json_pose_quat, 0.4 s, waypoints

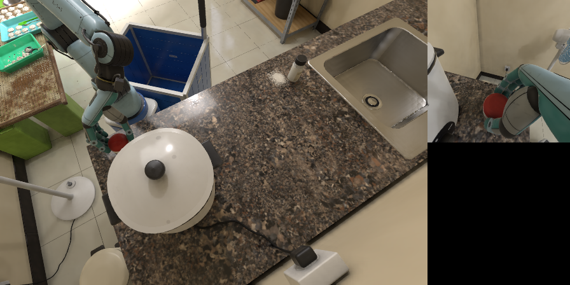R 547 256 88, 33 33 -89, 69 -72 -1, 54, tips 20 19 148, 26 90 149, 4 90 149, -14 83 145, -33 86 130. Camera 713 623 649, -39 -13 -91, -26 96 -3
{"arm": {"position": [0.547, 0.256, 0.088], "rotation": [0.093, -0.902, -0.360, -0.220], "gripper": 0.054, "thumb": [0.020, 0.019, 0.148], "index": [0.026, 0.090, 0.149], "middle": [0.004, 0.090, 0.149], "ring": [-0.014, 0.083, 0.145], "little": [-0.033, 0.086, 0.130]}}

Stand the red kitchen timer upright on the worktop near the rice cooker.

{"arm": {"position": [0.568, 0.248, 0.055], "rotation": [0.089, -0.902, -0.357, -0.225], "gripper": 0.039, "thumb": [0.021, 0.051, 0.141], "index": [0.024, 0.070, 0.145], "middle": [0.005, 0.080, 0.147]}}
